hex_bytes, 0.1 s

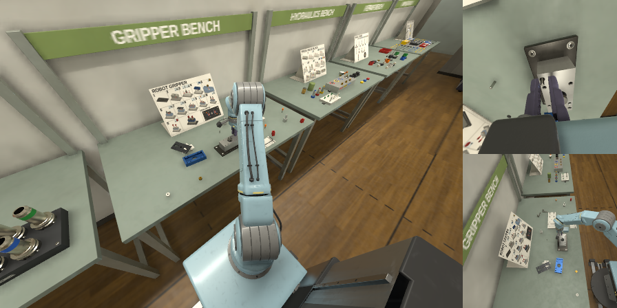R 14 595 737, -1 100 -1, 61 0 -79, 13. Base. Camera 663, 0 73 68, 100 0 0

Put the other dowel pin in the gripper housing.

8008007A7802815800D1C800800800
